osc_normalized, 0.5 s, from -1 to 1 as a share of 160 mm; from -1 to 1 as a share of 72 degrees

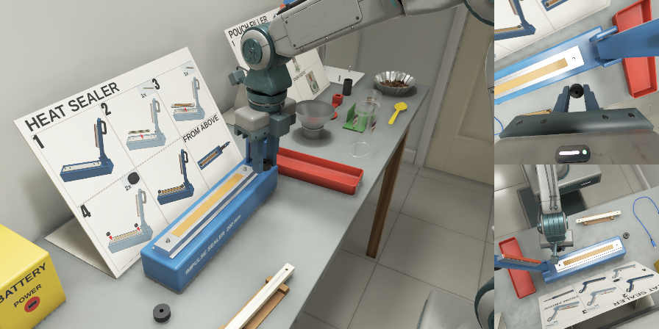R 508 -120 123, 0 0 -100, -28 -96 0, 26. Camera 204 443 544, 43 -71 -55, -85 -52 0

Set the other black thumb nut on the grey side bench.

[-0.107, -0.007, -0.414, 0.002, 0.000, 0.185, 0.71]
